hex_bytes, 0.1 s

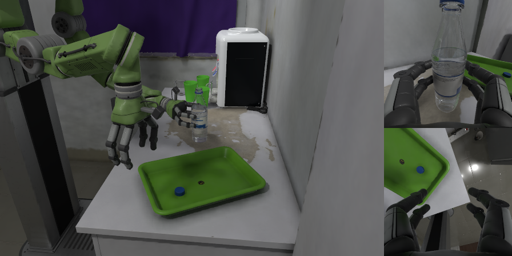R -142 354 597, 0 100 0, -47 0 -88, 79, tips 18 -48 147, 18 47 147, -18 48 147, -18 -47 147. L 22 435 992, 78 9 -62, -62 0 -78, 52, tips 18 35 146, 18 -33 146, -18 -34 146, -18 34 146. Camera 551, 0 43 90, 100 1 0

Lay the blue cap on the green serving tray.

8008008008008008005E78008008008008008008008008008008008008328097FA800800800B31800800800800800800800800800800800800
